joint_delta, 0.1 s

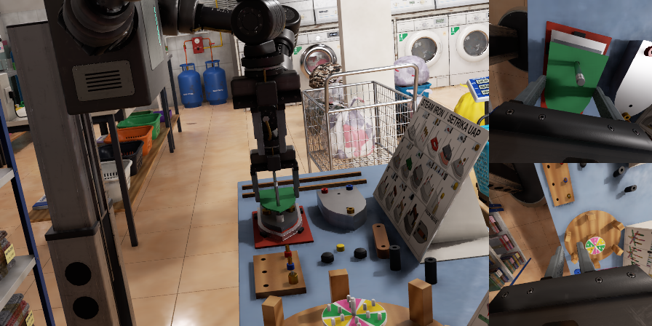R joints 124 65 -124 136 -79 8 -111, 359 -401 329, -1 -1 -100, 100 -1 -1, 25. L joints 79 1 -121 103 -62 -18 100, 373 43 81, 0 0 -100, 100 -1 0, 89. Torso joints 882. Base. Camera 329 -1345 582, -2 96 -28, 99 -2 -12

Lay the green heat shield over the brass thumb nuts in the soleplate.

L483498493479510491483489 B500500500
